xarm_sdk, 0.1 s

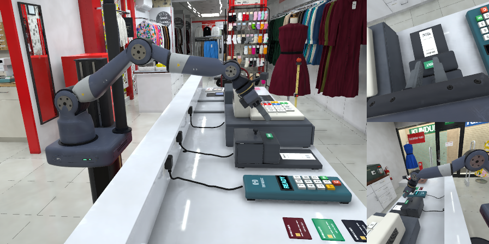R 79 779 182, 0 60 -80, 100 1 0, 24. Camera 1143 609 482, -95 -13 -29, -13 99 -4
arm.set_servo_cartesian([78.7, 778.7, 181.8, 179.8, -37.0, 90.6])
arm.set_gripper_position(183)

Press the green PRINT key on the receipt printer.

arm.set_servo_cartesian([79.6, 750.4, 224.0, 179.9, -36.7, 90.5])
arm.set_gripper_position(457)
